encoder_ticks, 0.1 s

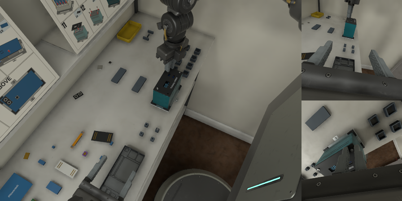R joints 83 42 -96 114 -82 -9 -4, 458 -274 964, 1 1 -100, -24 -97 -1, 13. L joints 52 60 -103 114 7 25 -135, 382 135 983, 12 -98 -14, -99 -12 0, 84. Torso joints 836. Base. Camera 239 205 1585, 27 -43 -86, -83 -56 2
2997,2524,959,3345,1112,1947,2001,13,2639,2725,871,3347,2132,2337,516,84,836,0,0,2048

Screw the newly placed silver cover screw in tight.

3000,2521,953,3346,1112,1945,1823,13,2639,2725,871,3347,2132,2338,516,84,836,0,0,2048
